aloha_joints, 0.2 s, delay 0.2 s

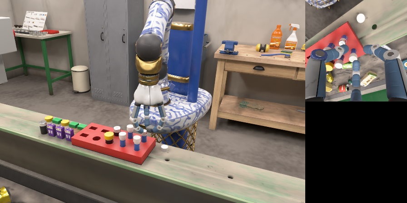R joints -44 25 -16 88 7 68 -16, 467 261 108, -1 0 -100, 73 68 -1, 36, tips 0 -26 147, 22 13 146, -23 13 146. Torso joints 496. Base. Camera 1004 664 492, -74 -54 -40, -59 80 2
[-0.776, 0.437, -0.282, 1.535, 0.128, 1.193, -0.282, 0.25, 0.000, -0.026, 0.147, 0.022, 0.013, 0.146, -0.023, 0.013, 0.146, 0.496, 0.000, 0.000, 0.000]

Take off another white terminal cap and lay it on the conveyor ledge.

[-0.728, 0.510, -0.317, 1.475, 0.163, 1.190, -0.369, 0.26, 0.000, -0.026, 0.147, 0.023, 0.013, 0.146, -0.023, 0.013, 0.146, 0.496, 0.000, 0.000, 0.000]
